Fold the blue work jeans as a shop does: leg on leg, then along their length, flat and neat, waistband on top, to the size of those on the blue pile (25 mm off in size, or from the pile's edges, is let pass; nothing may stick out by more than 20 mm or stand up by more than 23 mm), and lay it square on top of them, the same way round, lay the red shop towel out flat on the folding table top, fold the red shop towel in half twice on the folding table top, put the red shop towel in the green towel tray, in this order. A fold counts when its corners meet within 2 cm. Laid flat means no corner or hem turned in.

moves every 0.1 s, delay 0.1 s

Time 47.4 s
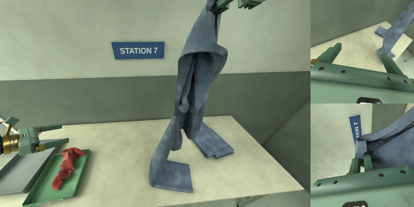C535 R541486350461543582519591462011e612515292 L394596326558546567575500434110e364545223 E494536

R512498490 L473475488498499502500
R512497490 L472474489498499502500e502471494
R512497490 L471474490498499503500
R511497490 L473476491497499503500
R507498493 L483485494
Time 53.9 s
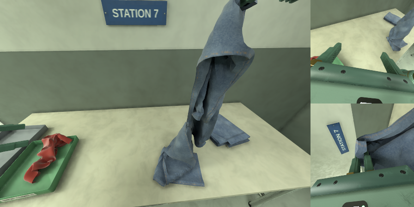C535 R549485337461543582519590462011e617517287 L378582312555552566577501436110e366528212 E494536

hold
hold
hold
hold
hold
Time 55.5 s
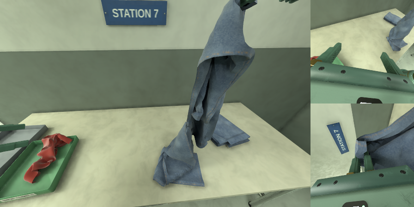C535 R549485337461543582519590462011e617517287 L378582312555552566577501436110e366528212 E494536

hold
hold
hold
hold
hold
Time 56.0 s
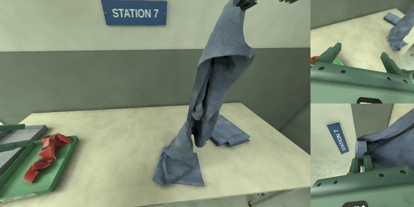C535 R549486337461543582519590462011e617517287 L378582312555552566577501436110e366528212 E494536

hold
hold
R497516499
R494533499
R493540500
R493537499
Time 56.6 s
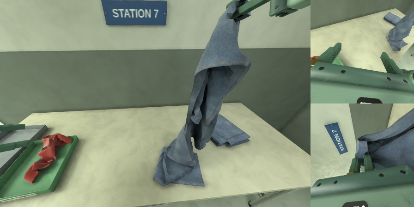C535 R547495337461542582518591462011e620524287 L378582312555552566577501436110e366528213 E494536

R491536498500499500500
R487535499499498500500
R483535499499497500500
R479534499499496500500
R476532498499496499500
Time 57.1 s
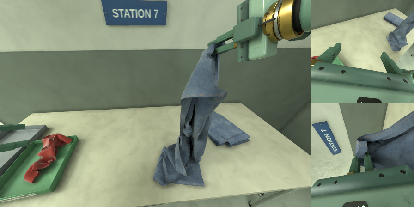C535 R540514337459543580520590462011e621534288 L378582312555552566577501436110e366528213 E494536

R475530498499496499500
R474529498499496500500
R473530498499496500500
R471530499499496499500
R468530499499496499500
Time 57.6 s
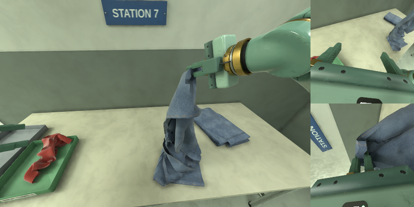C535 R526531336454545576524589461011e615541295 L378582312555552566577501436110e366528213 E494536

R467529498499496500500
R467529497499496500500
R468528496499496499500
R469527497499496499500
R469527498499496500500e479506512
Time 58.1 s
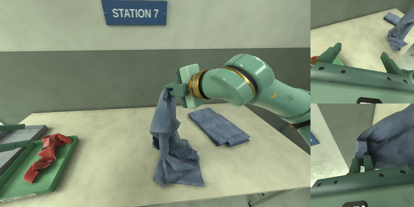C535 R509547335449548572528588461011e603548304 L378582312554552566577501436110e366528212 E494536

R468527498499496500500e483488511
R468526498499496500500e485470509
R469526498499496500500e483457507
R472526499499496500500e479449505
R473526498498496499500e468433501
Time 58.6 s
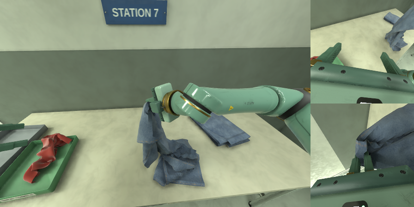C535 R492562335445549567531587462011e593532308 L378582312555552566577501436110e367528212 E494536

R473524499497496498500e457428496
R481516500498497498500e465453496
R492509500
hold
hold
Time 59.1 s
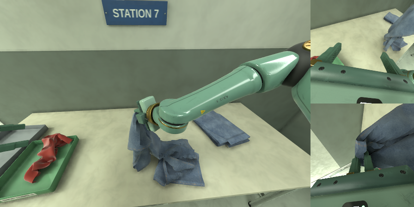C535 R482572335443552563535585461011e580514308 L378582312555552566577501436110e367528213 E494536

hold
hold
hold
R500499500
hold
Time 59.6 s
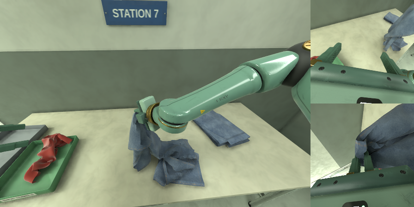C535 R482571335443552563535585461011e580514308 L378582312555552566577501436110e367528213 E494536

R500499500
hold
hold
hold
hold
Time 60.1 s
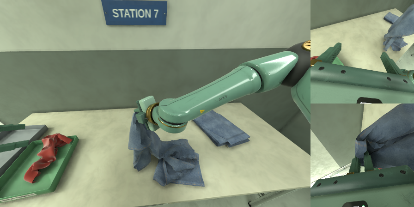C535 R482571335443552563535585461011e579514308 L378582312555552566577501436110e366528213 E494536

hold
E502508
E509530
E517557
E522572
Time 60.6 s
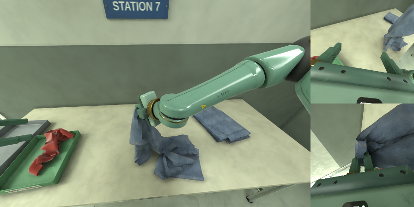C540 R485569336445552565534585460011e582512306 L381580317557552564575501433110e366526218 E496541

E520566
hold
hold
hold
hold
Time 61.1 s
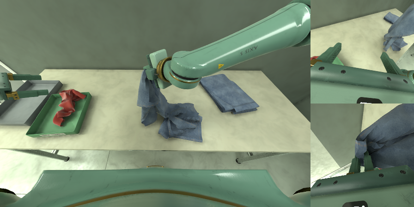C553 R493565340449552569531585458011e587508303 L387576329561552560570501428110e365522231 E500554

hold
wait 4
R497503499501495496500e500503501
R493507498502490492500e499508503
R491509499503489491500e498510504
R490510500503489491500e496511505
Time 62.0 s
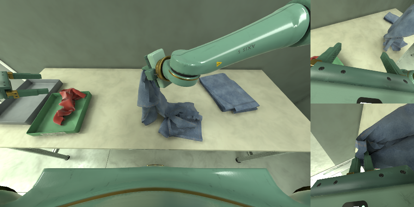C554 R490567340447555565543583464011e586510304 L387575329561552560570501428110e365521231 E500554

R489512500503488490500e494512506
R489512499503488490500e492509505
R487513498503489491500
R484513499503489491500
R483513500503489490500
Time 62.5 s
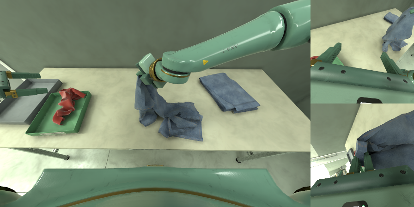C554 R483574340445562556563575480011e580512307 L387575328561552560570501428110e365521230 E500554

R484514500503489490500
R483513500503489490500
R482514500503489491500
R480515500503489491500e471495501
R479516500503489490500
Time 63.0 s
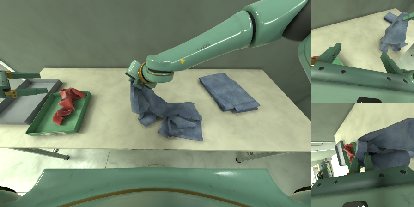C554 R474582340446569549578562499011e567511308 L387575328561552560570501428110e365521230 E500554

R479516500503489490500
R479518499503489491500
R478519499502489492500
R476518500501489493500
R473519501500489494500e469514499
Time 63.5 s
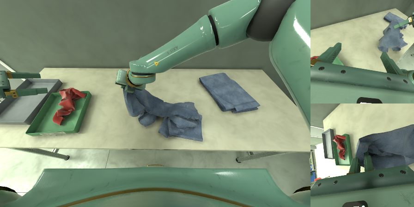C554 R462592341449576541586548518011e550512308 L387575328561552560570501428110e365521230 E500554

R471520502500490495500e472524501
R469521504501490494500e475534502 Le500499500
R467520504501489494500e475540500
R464520503501489495500e472545496
R465520501501490496500e470544492
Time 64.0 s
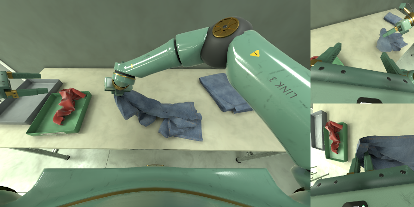C554 R444605343450581531585539535011e535531307 L387576329561552560570501428110e365522231 E500554

R479513500500494497500
R493504500
R500498500
hold
hold
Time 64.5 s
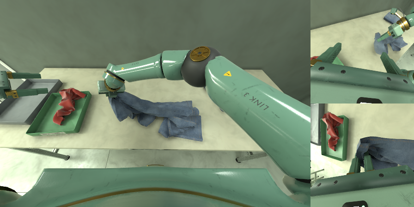C554 R439607343451582528584536540011e529537305 L387575329561552560570501428110e365521231 E500554

hold
R500500500
hold
hold
R500499500
hold
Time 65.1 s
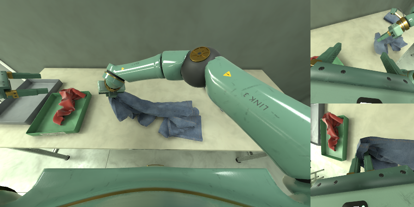C554 R439608343451583528584536540011e530538305 L387575329561552560570501428110e366521231 E500554

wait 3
R500501499e501504501 L500502500
R500507499e502511502 L500507500e500510500
R500515500e503519504 L501515500e500517500
R500522500e503525505 L501521500e500521501
R500525500e502527505 L500525500e500521502
